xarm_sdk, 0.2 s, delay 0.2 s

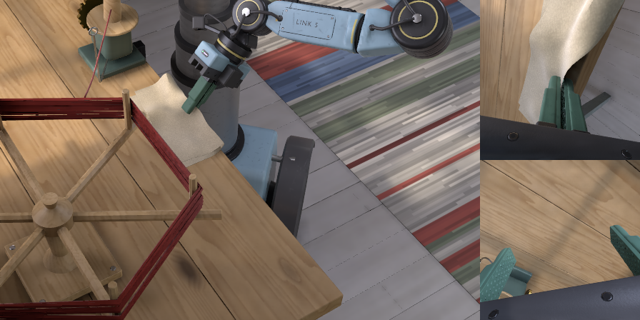R 397 -361 230, 0 0 -100, 0 -100 0, 110. L 311 44 23, 50 -45 -74, -56 48 -67, 2. Camera 1360 322 1067, -66 -11 -74, -21 98 4
right.set_servo_cartesian([397.4, -361.3, 230.0, -180.0, 0.0, 0.0])
right.set_gripper_position(850)
left.set_servo_cartesian([310.7, 44.5, 23.0, -137.7, -1.0, -131.1])
left.set_gripper_position(15)

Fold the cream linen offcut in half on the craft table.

left.set_servo_cartesian([310.4, 46.0, 22.0, -137.7, -0.9, -138.1])
left.set_gripper_position(0)
